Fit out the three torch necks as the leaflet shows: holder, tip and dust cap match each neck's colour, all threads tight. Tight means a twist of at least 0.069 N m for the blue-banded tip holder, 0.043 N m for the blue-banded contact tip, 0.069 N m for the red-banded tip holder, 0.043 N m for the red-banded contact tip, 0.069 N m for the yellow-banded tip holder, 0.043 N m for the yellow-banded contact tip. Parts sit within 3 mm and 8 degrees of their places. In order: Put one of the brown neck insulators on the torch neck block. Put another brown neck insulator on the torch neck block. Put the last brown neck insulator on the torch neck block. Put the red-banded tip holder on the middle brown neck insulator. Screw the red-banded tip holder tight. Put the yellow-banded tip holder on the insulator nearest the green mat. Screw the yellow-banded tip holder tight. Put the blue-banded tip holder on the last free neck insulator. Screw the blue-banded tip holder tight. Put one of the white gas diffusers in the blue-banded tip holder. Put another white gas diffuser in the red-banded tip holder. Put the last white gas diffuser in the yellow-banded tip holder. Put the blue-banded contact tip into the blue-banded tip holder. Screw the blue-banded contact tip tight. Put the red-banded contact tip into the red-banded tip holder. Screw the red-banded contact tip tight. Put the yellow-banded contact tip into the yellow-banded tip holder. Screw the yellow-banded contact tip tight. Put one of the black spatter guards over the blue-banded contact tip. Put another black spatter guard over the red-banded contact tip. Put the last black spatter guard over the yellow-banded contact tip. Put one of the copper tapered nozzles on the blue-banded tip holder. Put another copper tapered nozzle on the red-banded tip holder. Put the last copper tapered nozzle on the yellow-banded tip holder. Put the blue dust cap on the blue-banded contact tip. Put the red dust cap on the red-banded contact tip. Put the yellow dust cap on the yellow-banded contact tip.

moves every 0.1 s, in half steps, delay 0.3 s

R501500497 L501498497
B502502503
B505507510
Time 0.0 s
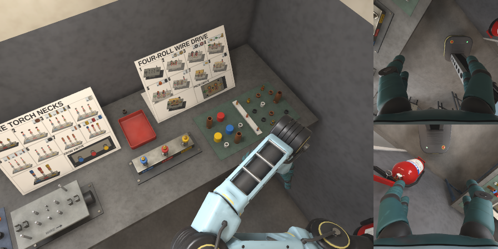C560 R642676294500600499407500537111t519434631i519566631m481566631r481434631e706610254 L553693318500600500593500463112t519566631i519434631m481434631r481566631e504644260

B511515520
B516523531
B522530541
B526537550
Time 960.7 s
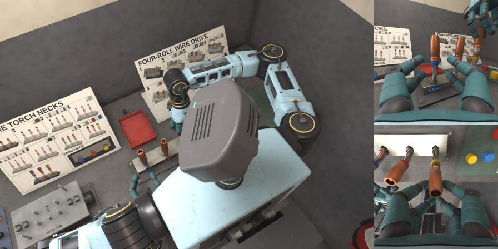C560 R497724369513597477587500549020t519481630i519518631m481505630r481494630e564672401 L458746334490478597599500511042t519529631i519470632m481471631r481529631e412705265

R502506499
R502506499
R502506499
R502508499e498496501
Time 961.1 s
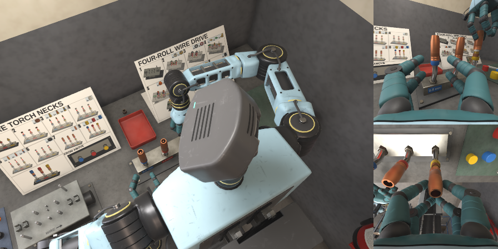C560 R497726369513597477587500549020t519481630i519518631m481505630r481494630e564672401 L458746334490478597599500511042t519529631i519470632m481471631r481529631e412705265

R502508499
R502506499
R502506499
R504506498
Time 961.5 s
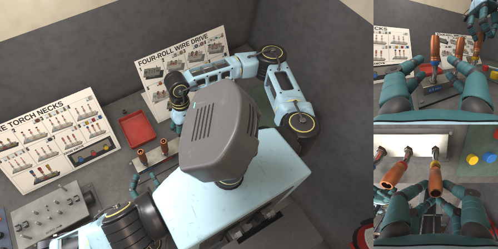C560 R497727369513597477587500549020t519481630i519518631m481505630r481494630e564672401 L458746334490478597599500511042t519529631i519470632m481471631r481529631e412705265

R504508498
R504506498
R502506499
R502506499
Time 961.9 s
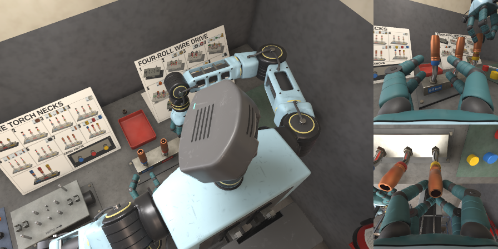C560 R497728369513597477587500549020t519481630i519518631m481505630r481494630e564672401 L458746334490478597599500511042t519529631i519470632m481471631r481529631e412705265

R502506499t500511497i501480492
R502508499
R502508499
R502498499
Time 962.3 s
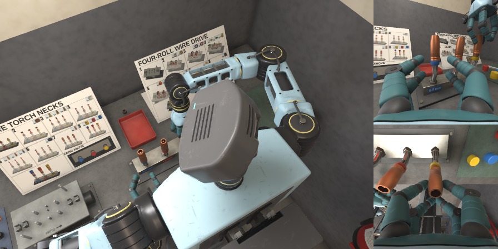C560 R497729369513597477587500549020t519481630i519518631m481505630r481494630e564673401 L458746334490478597599500511042t519529631i519470632m481471631r481529631e412705265

hold
hold
hold
hold
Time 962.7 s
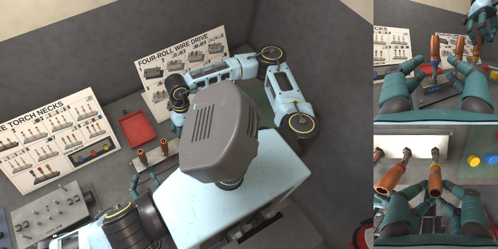C560 R497730369513597477587500549020t519481631i519518631m481505630r481494630e564673401 L458746334490478597599500511042t519529631i519470632m481471631r481529631e412705265

hold
hold
R502498499t499520492i501471485m500473482r500526483
R501500497t499525488i501464478m500468475r500532476
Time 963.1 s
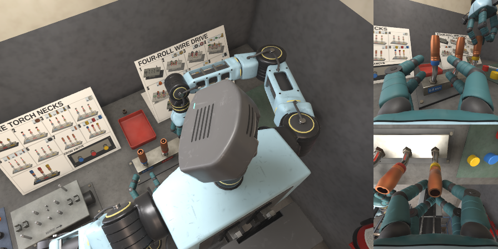C560 R497730369513597477587500549020t519481631i519518631m481505630r481494630e564673401 L458746334490478597599500511042t519529631i519470632m481471631r481529631e412705265

R501502497i501464478m500467475
Rt500525488i501463477r500533475
R502502499i501463477m500467475
R502504499i501463477
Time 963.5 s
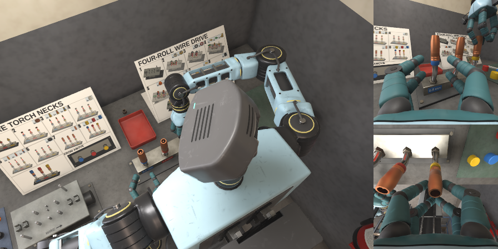C560 R497730369513597477587500549019t518482630i519518631m481504630r481494630e564673401 L458746334490478597599500511042t519529631i519470632m481471631r481529631e412705265

hold
R503506497
R503506497
hold
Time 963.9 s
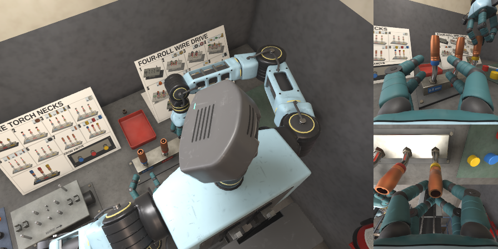C560 R497730369513597477587500549019t518482630i519518631m481504630r481494630e564673401 L458746334490478597599500511042t519529631i519470632m481471631r481529631e412705265

R502506499
hold
R502506499
hold
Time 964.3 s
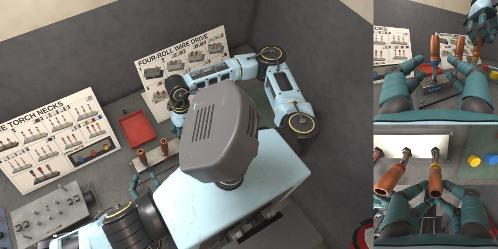C560 R497731369513597477587500549019t518482630i519518631m481504630r481494630e564674401 L458746334490478597599500511042t519529631i519470632m481471631r481529631e412705265

R502506499
R502508499
hold
R502508499
R502510499
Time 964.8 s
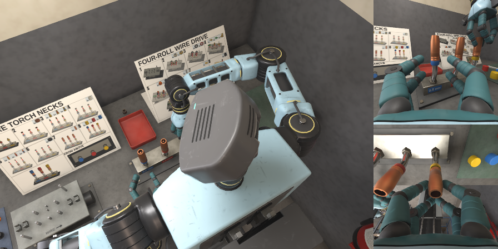C560 R497732369512597478587500549019t518482630i519518631m481504630r481494630e564674401 L458746334490478597599500511042t519529631i519470632m481471631r481529631e412705265

hold
R503510497
R503510497
hold
R502512499
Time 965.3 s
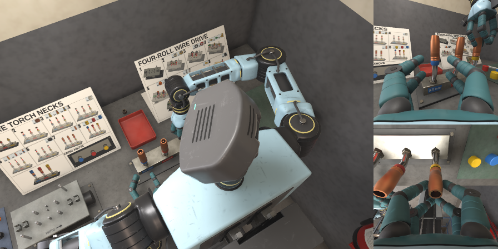C560 R497732369512597478587500549019t518482630i519518631m481504630r481494630e564674401 L458746334490478597599500511042t519529631i519470632m481471631r481529631e412705265

R502512499
R502512499
hold
hold
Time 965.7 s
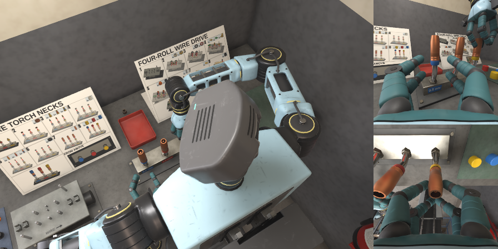C560 R497733369512597478587500549019t518482630i519518631m481504630r481494630e564674401 L458746334490478597599500511042t519529631i519470632m481471631r481529631e412705265

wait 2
R502506499t501522490i499465479m500469477r500531478
R502504499t501520491i499466481m500471479r500529480
R502502499t500519492i499468482m500472481r500528481
R502500499i499469483m500473481r500527482
R502498499t500518493i499469484m500473482r500527483
R501496497i499470484m500474483r500526483
hold
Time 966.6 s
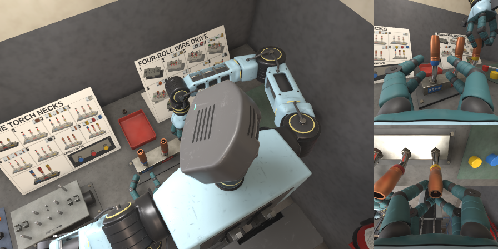C560 R497733369512597478587500549019t518482630i519518630m481504630r481494630e564674401 L458746334490478597599500511042t519529631i519470632m481471631r481529631e412705265

R501496497i499470485r500526484
Rt500518493i499471485m500475483r500525484
Ri499471485
Ri499471485m500475484
hold
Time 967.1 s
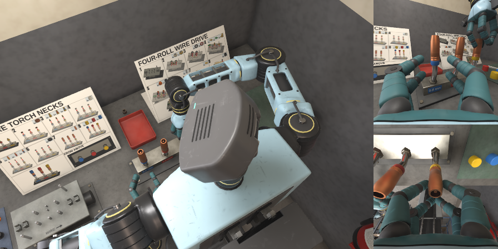C560 R497732369513597477587500549020t519482630i519518631m481504630r481494630e564674401 L458746334490478597599500511042t519529631i519470632m481471631r481529631e412705265

hold
Rt500509497i499484494m500487493r500513493
Rt500501500i500501500m500500499r500499500
Rt500498500i500502500m500502500r500498500
Rt500496500i500504500m500504500r500496500
R502498499t500489500i500509500m500516500r500485500
Rt500485500i500516499m500523500r500478500
Rt500491501i500511500m500521501
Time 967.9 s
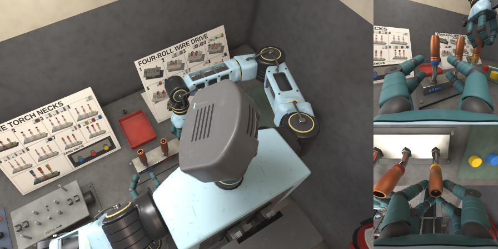C560 R497732369513597477587500549024t519480631i519521631m481506630r481492630e564674401 L458746334490478597599500511042t519529631i519470632m481471631r481529631e412705265

Rt500497500i500504500r500488500
hold
Ri500498500m500503500
hold
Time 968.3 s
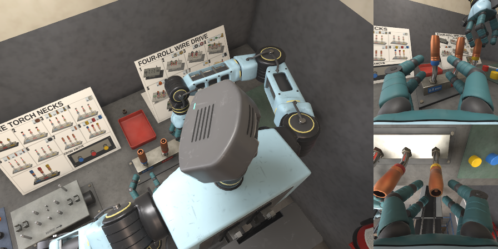C560 R497732369513597477587500549049t519467631i519533631m481527631r481473631e564674401 L458746334490478597599500511042t519529631i519470632m481471631r481529631e412705265

Ri500499500r500499500
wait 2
R504492498
R504482498
R503462497
R505446498500496500500
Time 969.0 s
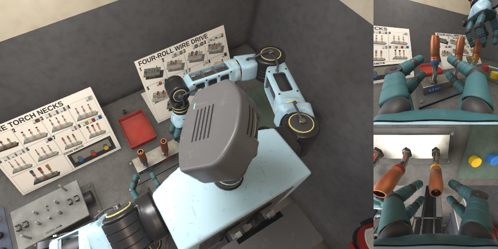C560 R497732369513597477587500549046t519469631i519531631m481531631r481469631e564674401 L458746334490478597599500511042t519529631i519470632m481471631r481529631e412705265

R518432505500484500500
R537430519500470500500
R568446536500460500500
R594474550500456500500
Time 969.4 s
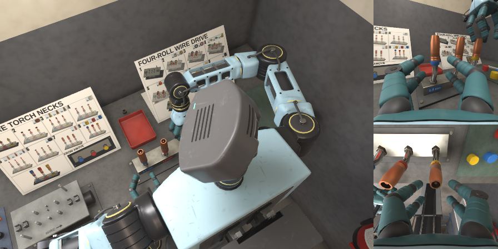C560 R498723369513597478585500552046t519469631i519531631m481531631r481469631e565671401 L458746334490478597599500511042t519529631i519470632m481471631r481529631e412705265

R611512558499454498500
R613542557499454498500
R608564557501454497500
R602576558501454497500
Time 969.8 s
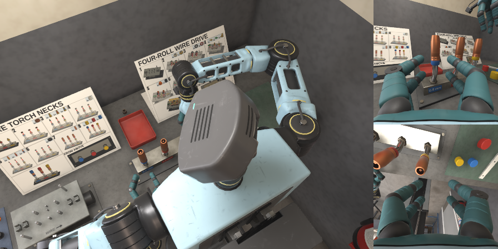C560 R510719376517597481573501569046t519469631i519531631m481531631r481469631e576668401 L458746334490478597599500511042t519529631i519470632m481471631r481529631e412705265

R599580557501452497500
R599580557501452497500
R602580553502452499500
R601582550502454499500
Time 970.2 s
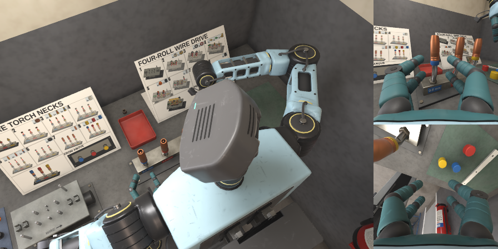C560 R529731386522597487550501587046t519469631i519531631m481531631r481469631e591672398 L458746334490478597599500511042t519529631i519470632m481471631r481529631e412705265

R588590540502454499500e558508468
R566596530502456499500e534512478
R540592517500466500500
R520584506
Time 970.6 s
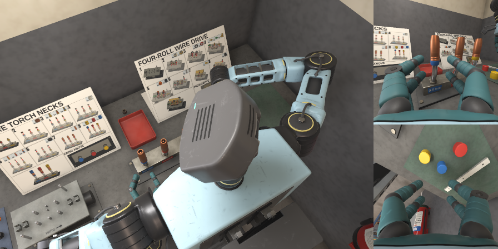C560 R544745394525597493526500596046t519469631i519531631m481531631r481469631e603674392 L458746334490478597599500511042t519529631i519470632m481471631r481529631e412705265

R509564500
R503546497
R501526497
hold
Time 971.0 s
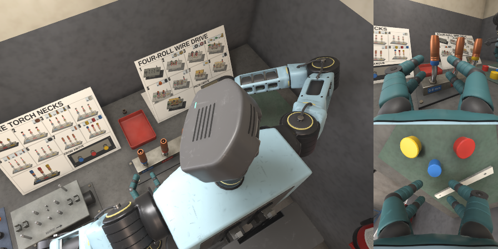C560 R547757396526597495515501599046t519469631i519531631m481531631r481469631e604677391 L458746334490478597599500511042t519529631i519470632m481471631r481529631e412705265

hold
R501500497
hold
hold
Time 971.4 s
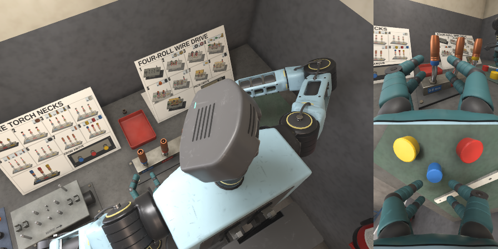C560 R547760396525597496515500599046t519469631i519531631m481531631r481469631e603678391 L458746334490478597599500511042t519529631i519470632m481471631r481529631e412705265

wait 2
R499504498
R498508496
R498512495
R498512495
R498514495
R498514495
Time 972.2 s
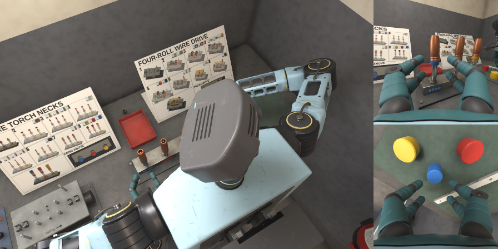C560 R547761396525597496515500599046t519469631i519531631m481531631r481469631e603678391 L458746334490478597599500511042t519529631i519470632m481471631r481529631e412705265

R498514496
R499514498
R499514498
R501514497
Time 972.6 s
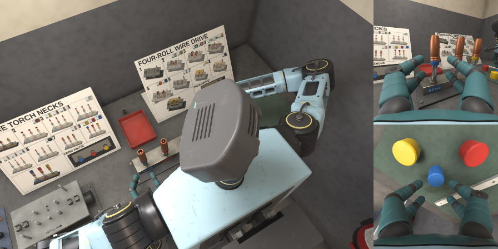C560 R547763395525597496515500599046t519469631i519531631m481531631r481469631e602679392 L458746334490478597599500511042t519529631i519470632m481471631r481529631e412705265

R499512498
R499512498
R499510498
hold
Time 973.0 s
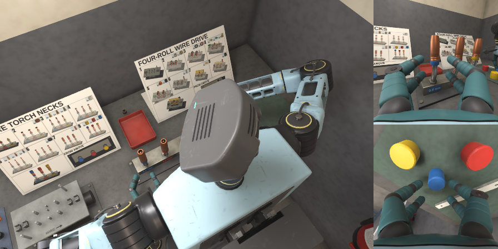C560 R546766395525597496515501599046t519469631i519531631m481531631r481469631e601680392 L458746334490478597599500511042t519529631i519470632m481471631r481529631e412705265

hold
hold
hold
hold
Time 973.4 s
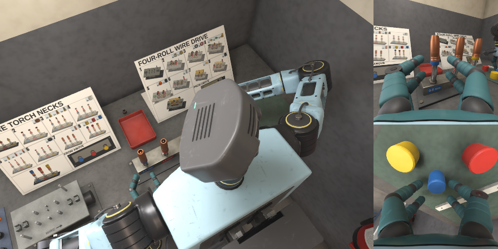C560 R546767395525597496515500599046t519469631i519531631m481531631r481469631e601681392 L458746334490478597599500511042t519529631i519470632m481471631r481529631e412705265

hold
R504500500
hold
R506500499
hold
R502498499
hold
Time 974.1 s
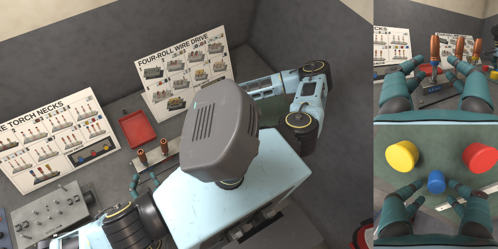C560 R547768395525597496515500599046t519469631i519531631m481531631r481469631e601681392 L458746334490478597599500511042t519529631i519470632m481471631r481529631e412705265

Rt500505500i500495500m500495500r500504500
hold
Ri500495500m500495500r500504500
Rt500505500i500495500m500495500r500504500
Ri500495500m500495500r500504500
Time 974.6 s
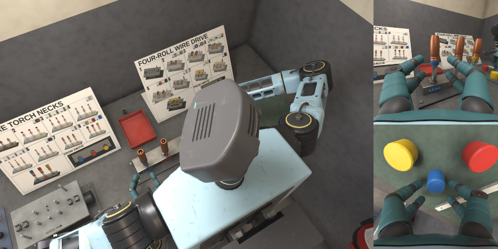C560 R547767395525597496515500599042t519471631i519530631m481529631r481471631e601681392 L458746334490478597599500511042t519529631i519470632m481471631r481529631e412705265

Rt500504500i500495500m500495500r500504500
Rt500504500i500495500m500495500r500504500
Rt500499500i500499500m500495500r500504500
Rt500499500m500495500r500504500
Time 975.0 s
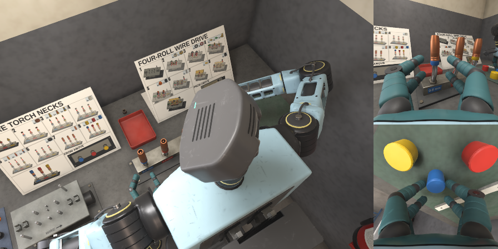C560 R547767395525597496515500599031t519476631i519524631m481523631r481476631e601681392 L458746334490478597599500511042t519529631i519470632m481471631r481529631e412705265

Ri500500499m500495500r500504500
Rm500495500r500504500
Rm500495500r500504501
Rm500495500r500499500
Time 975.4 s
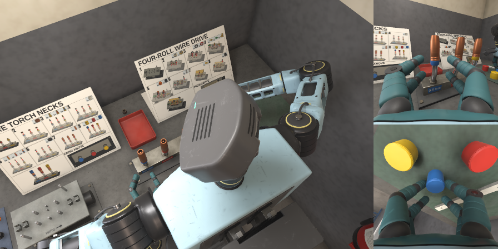C560 R547767395525597496515500599032t519476631i519524631m481518631r481479631e601681392 L458746334490478597599500511042t519529631i519470632m481471631r481529631e412705265

Rm500495500
Rm500495500
Rm500495500
Rm500495500
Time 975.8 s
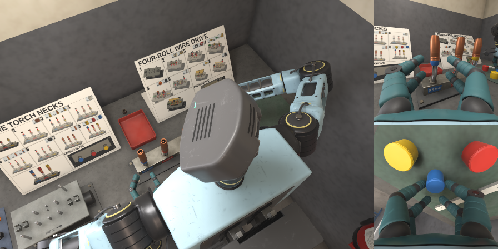C560 R547767395525597496515500599032t519476631i519524631m481513631r481482631e601681392 L458746334490478597599500511042t519529631i519470632m481471631r481529631e412705265

hold
Rt500505499i500494499m500494497r500506498
Rt500509497i500487496m500490494r500513496
Rt500512497i500483495m500487492r500516494
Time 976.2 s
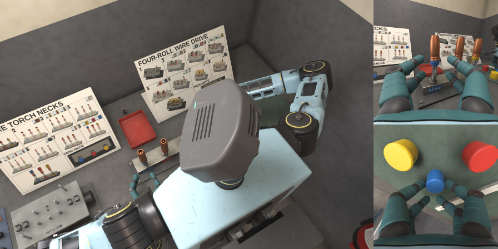C560 R547767395525597496515500599032t519476631i519524631m481507631r481480631e601681392 L458746334490478597599500511042t519529631i519470632m481471631r481529631e412705265

Rt500510497m500490494r500512496
Ri500483495m500492496r500509497
hold
hold
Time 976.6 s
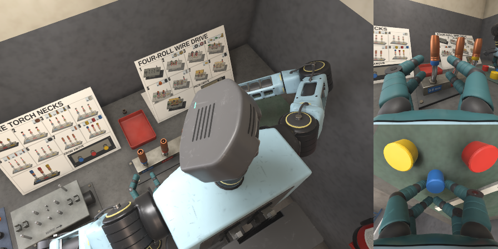C560 R547767395525597496515500599027t519478630i519522630m481500627r481488628e601681392 L458746334490478597599500511042t519529631i519470632m481471631r481529631e412705265

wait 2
R499494498
R499486498
R500472500
R500458500
R502436499
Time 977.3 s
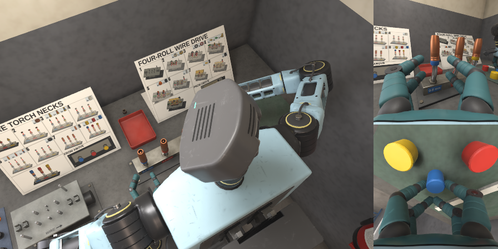C560 R547767395525597496515500599027t519478630i519522631m481500628r481489629e601680392 L458746334490478597599500511042t519529631i519470632m481471631r481529631e412705265

R497416497500502500500
R483400490500510500500
R466394482499518498500
R446398471499524498500e465474524
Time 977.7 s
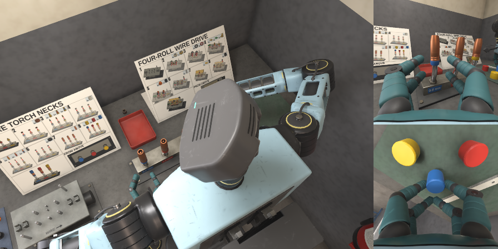C560 R547758396525597496515500599027t519478630i519522631m481500628r481489629e604677391 L458746334490478597599500511042t519529631i519470632m481471631r481529631e412705265

R429406463499528498500
R418412457499530498500
R413412455499530498500
R411414452499530498500
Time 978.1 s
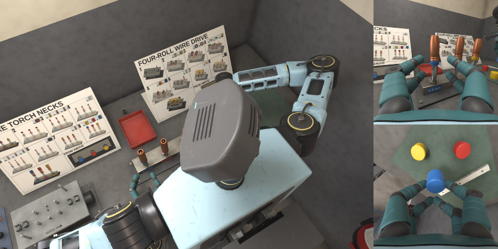C560 R541744393524597494524500597027t519478630i519522631m481500628r481489629e601673394 L458746334490478597599500511042t519529631i519470632m481471631r481529631e412705265

R408414449500530500500
R408416449500530500500
R408418451500530500500
R407428447498530501500
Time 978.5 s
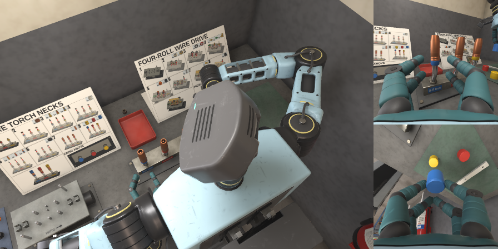C560 R527730386524597490540500592027t519478630i519522631m481500628r481489629e588671399 L458746334490478597599500511042t519529631i519470632m481471631r481529631e411705265

R403440442498530501500
R396462437498530501500
R390480435500530500500
R389494431501530502500e386492485
